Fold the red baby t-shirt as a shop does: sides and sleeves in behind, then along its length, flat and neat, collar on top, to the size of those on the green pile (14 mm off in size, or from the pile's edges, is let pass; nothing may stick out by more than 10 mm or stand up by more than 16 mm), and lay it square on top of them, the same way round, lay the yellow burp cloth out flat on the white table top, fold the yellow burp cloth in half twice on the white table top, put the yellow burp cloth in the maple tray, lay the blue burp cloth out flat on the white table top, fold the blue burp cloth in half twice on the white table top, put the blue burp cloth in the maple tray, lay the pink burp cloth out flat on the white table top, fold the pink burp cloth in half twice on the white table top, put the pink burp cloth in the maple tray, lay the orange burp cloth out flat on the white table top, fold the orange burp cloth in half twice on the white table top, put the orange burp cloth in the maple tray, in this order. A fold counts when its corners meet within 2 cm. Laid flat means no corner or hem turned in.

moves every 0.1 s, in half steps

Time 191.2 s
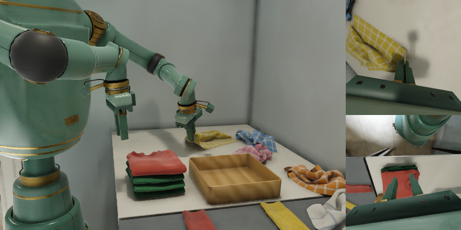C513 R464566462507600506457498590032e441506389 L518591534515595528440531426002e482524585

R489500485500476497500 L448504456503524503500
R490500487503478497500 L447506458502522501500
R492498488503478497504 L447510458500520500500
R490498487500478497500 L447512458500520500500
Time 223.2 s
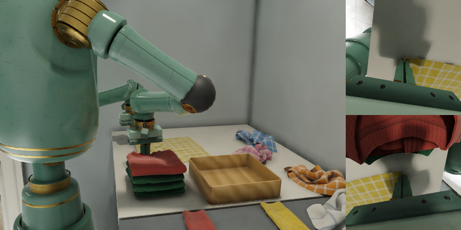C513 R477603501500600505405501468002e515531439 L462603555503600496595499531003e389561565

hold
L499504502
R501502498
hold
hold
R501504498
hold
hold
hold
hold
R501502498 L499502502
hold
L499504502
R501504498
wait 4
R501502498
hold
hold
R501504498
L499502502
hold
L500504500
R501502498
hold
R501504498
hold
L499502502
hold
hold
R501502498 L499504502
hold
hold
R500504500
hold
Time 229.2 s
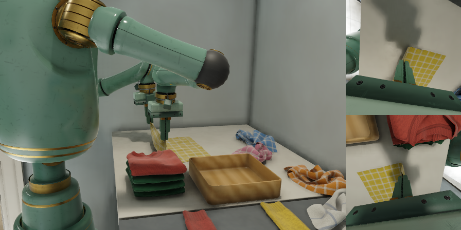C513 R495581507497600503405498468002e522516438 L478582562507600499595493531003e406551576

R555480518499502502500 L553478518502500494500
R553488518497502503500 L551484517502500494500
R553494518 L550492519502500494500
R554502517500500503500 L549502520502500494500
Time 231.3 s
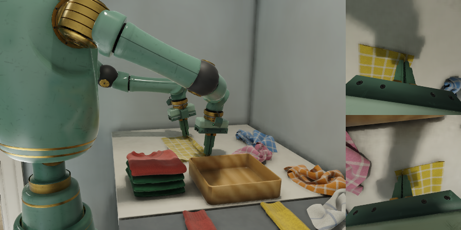C513 R532600519490599500406490469002e518523453 L515600574519598503593481530003e433535567

hold
R510498503500500500525 L510500503501498493523
R523498507 L522500508503498487500
R528496510 L526498509504500485500
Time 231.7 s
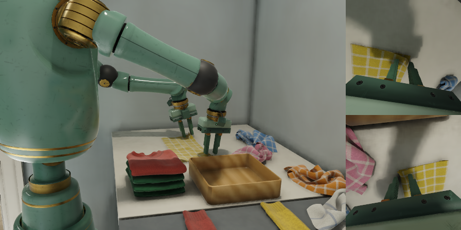C513 R536600520489599500406490469027e518522455 L518600576525597504592475531026e433535567

R525492511 L526494509504500485500
R521480510 L523480507503500487500
R516468509 L517466504505500488500
R507470504501494498500 L503472497
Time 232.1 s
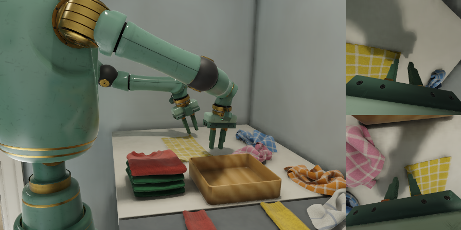C513 R540595522490599500406490468027e518520458 L523595577534594507589466530026e433535568

R497482497501488498500 L486484488503498500500
R494486495500484497500 L478488486503498503500
R491484495501482496504 L473488485505498504505
R488484495501480496500 L472488484505498504500
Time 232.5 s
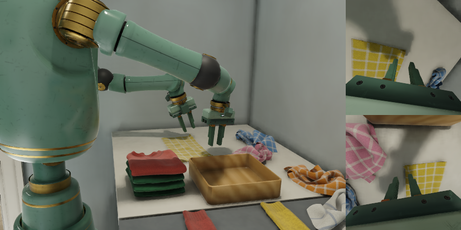C513 R538592521492600500410493456031e520519456 L517593574532594511589466530031e428539569

R488484492501478496500 L470488483505498504500
R488484492503476497500 L469488481506498505500
R488484492501476498504 L467486480506498505500
R487484494500474497500 L466488479505498507500
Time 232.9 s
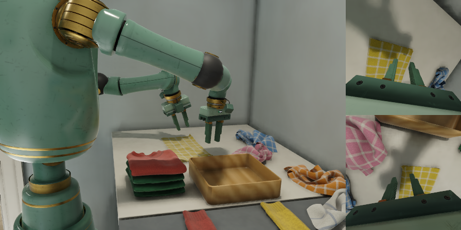C513 R536588520495600500420496440035e521518452 L511590570529595515590468530031e423543569

R487486494501472496500 L463490479505498507505
R487488494501472496500 L461492478505498504500
R487490494501472496504 L461496478505498504500
R487494494501470496500 L458498478502500504500
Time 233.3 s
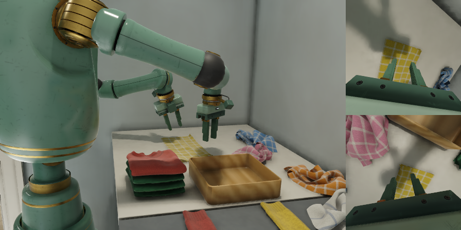C513 R533586519499600500435499424039e521517449 L502588565526595519590469530036e418548568

R485498493501470496500 L457500477500502503500
R485498493500470497500 L456500478502504501500
R487498494501468498500 L453500478
R487500494501468498500 L453500478499502502500
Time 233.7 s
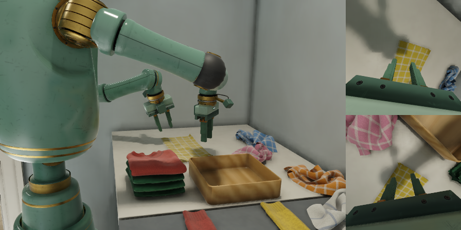C513 R530586517501600501456501410039e521517447 L492588560526595519591469528036e411553567

R485502493498468499500 L454502477499504502500
R485502493498468499500 L457502477
R487500494500470500500 L458502478500502500500
R488502492500470500500 L457500479500504500500
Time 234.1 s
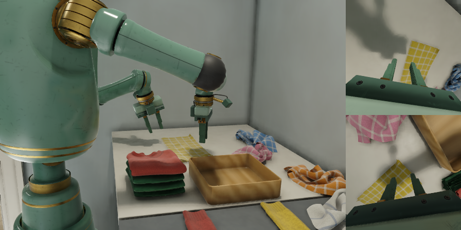C513 R527586516501600500478501402039e521518445 L482588555527595518592469526036e403557566

R487504494500470497500 L454500480
R487504494500472497500 L456502481499502502500
R488504492500472500500 L457500482
R488504492500474500500 L460498482502502501500
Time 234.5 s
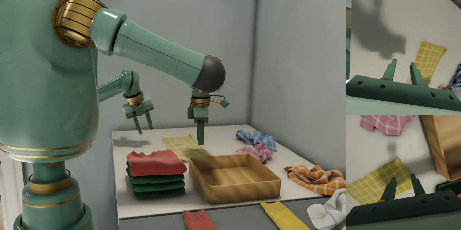C513 R525587515502600501501501400039e521519443 L473588551527595517592470524036e395560565

R488506492500474500500 L460498482502504501500
R490508494498476499500 L462500483
R491506495500478497500 L465500486499502502500
R491506495501478498500 L468500489
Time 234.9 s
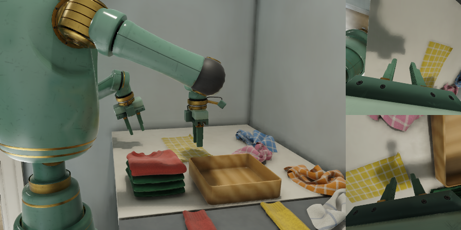C513 R523589513503600501517500401039e520520442 L465588548527595517593470522036e388562564

R494508495500480500500 L472500487500502500500
R494508495500484500500 L473500488
R493508496500486500500 L477500491
L487498494
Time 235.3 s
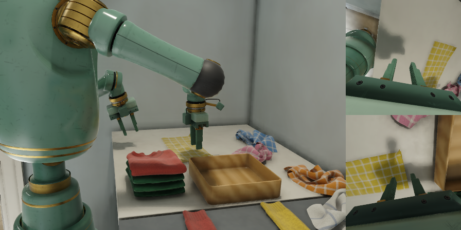C513 R521591513503600501530500405039e520521441 L459588546527595516593470522036e383563563

hold
hold
hold
R500502500 L500500500
R502514501
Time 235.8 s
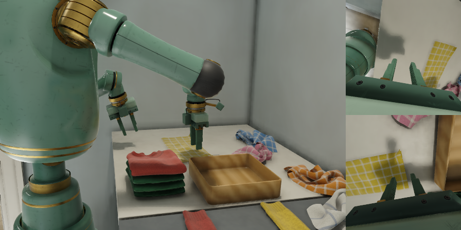C513 R521591513503600501531500405039e520522441 L459588546527595516593470522036e383563563

R503528503
R505538504503502500500
R505542504
R505540504502502501500
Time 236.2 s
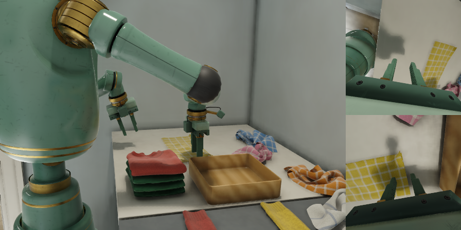C513 R522599513503600502530501405039e518526442 L459588546527595516593470522036e383563563

R502534504502502501500
R500520503
R500508500
hold
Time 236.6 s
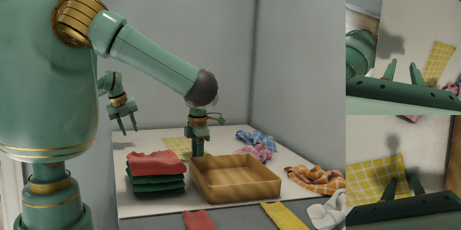C513 R523603514502600503529503404038e517528443 L459588545527595516593470522036e383563563

R500506497
R500504497
hold
hold
R498504499498500499496
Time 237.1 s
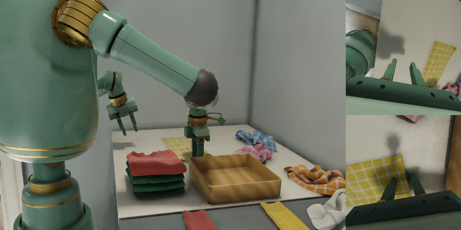C513 R523603514502600503529503404038e517528443 L459588546527595516593470522036e383563563

R500502500
R499504502500500500495
R497504503
R497502503498500499496
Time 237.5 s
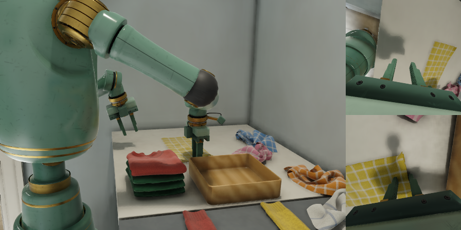C513 R522603515502600504529503404025e517528443 L459588545527595516593470522036e383563563

hold
R497504503500500500496
R499504504
R497504503498500499496
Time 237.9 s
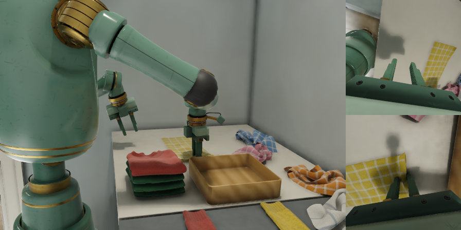C513 R522603516502600504529503404017e516528444 L459588545527595516593470522036e383563563

R498502506
R496504505500500500496
R497504503
R499504502500500500497
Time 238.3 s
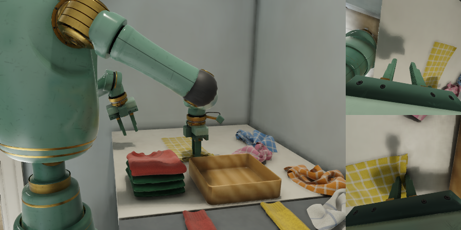C513 R522603517503600504529503404013e516528445 L459588545527595516593470522036e383563563

R497502503
R497504503497500500497
R498504506
R497504503500500500500
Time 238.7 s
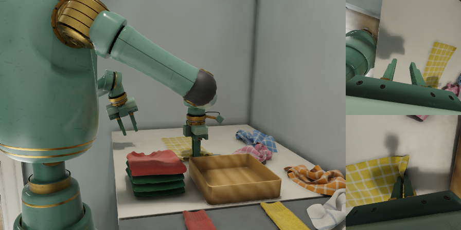C513 R522603518502600503529502404006e516528447 L459588545527595516593470522036e383563563

R499502502
hold
R499504502500500500490
hold
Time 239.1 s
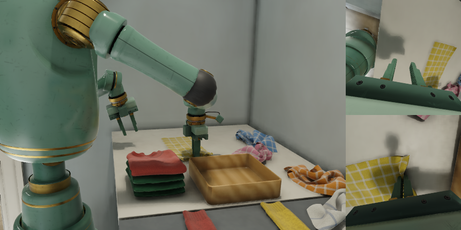C513 R522603518502600503529502404004e516528447 L459588545527595516593470522036e383563563

hold
R498502499
hold
R498504499
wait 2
R497492500497500497500
R496480505493500496500
R495470509490502494500
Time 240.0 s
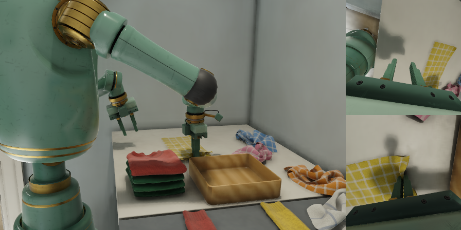C513 R521601518504600501529500404004e517527448 L459588546527595516593470522036e383563563

R494464510490502494500
R495464512487500494500
R496464517487500494500
R496464520486502491500
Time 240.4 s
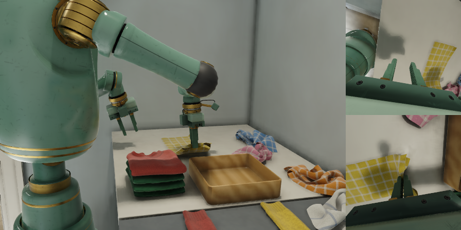C513 R520593521509599492528490404004e518523455 L459588546527595516593470522036e383563563

R493466520486502491500
R492468522485500493500
R491470526486500491500
R489470532489500491500
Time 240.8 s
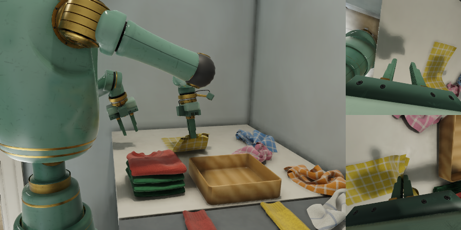C513 R519586527515597482526479406004e517518466 L459588546527595516593470522036e383563563

R487470537489498491500
R487472544488498490500
R486476548488498490500
R484480550488498490500
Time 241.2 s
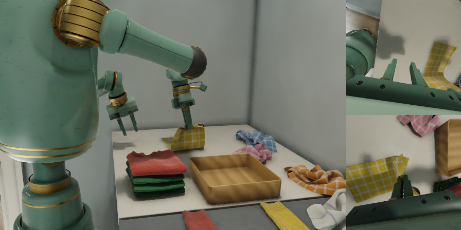C513 R516581535521594475525470408004e512514480 L459588546527595516593470522036e383563563

R483484548491498489500
R483490548496498492500
R484498547504498493500
R486508548510498495500
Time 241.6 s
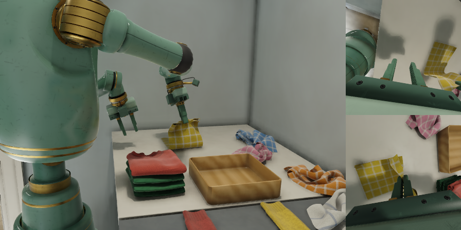C513 R513578546527591470524463410004e503513493 L459588546527595516593470522036e383563563

R484516550514496496500
R483520548515496497500
R485522542515498497500
R486526541515498497500
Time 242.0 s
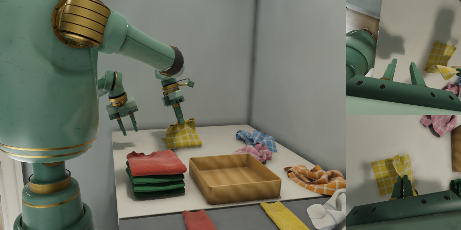C513 R509582557530593480525472407004e496515498 L459588546527595516593470522036e383563563

R489528538515498497500
R490528533515498497500
R491528529514498499500
R493528523514498499500
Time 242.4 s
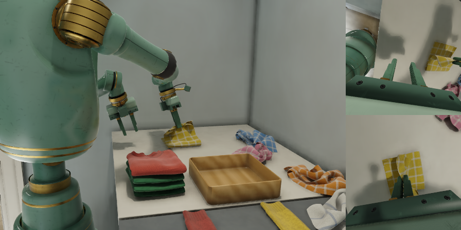C513 R507589565532594490526481405004e491518501 L459588546527595516593470522036e383563563

R493530520513498498500
R494530516511500499500
R494528516511500499500
R494526513508498499500
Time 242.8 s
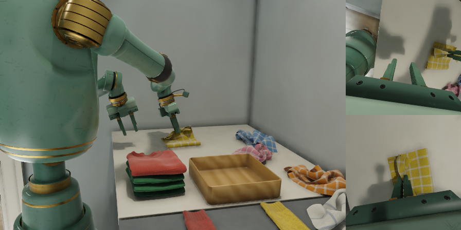C513 R506595569533594498526489404004e487521501 L459588546527595516593470522036e383563563

R496522507507498498500
R499512504506500500500
R500504500
hold
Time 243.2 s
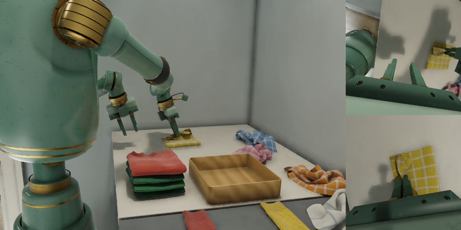C513 R506598570534594502527492404004e486522501 L459588546527595516593470522036e383563563

hold
hold
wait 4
R498502509504500501520
R497506519509500502540
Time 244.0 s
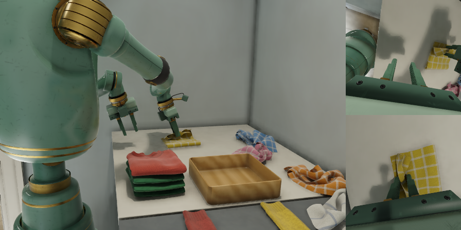C513 R506599572533594503526494404035e486522501 L459588546527595516593470522036e383563563

R495506522510500503527
R495504522510500503500
R497502513
hold
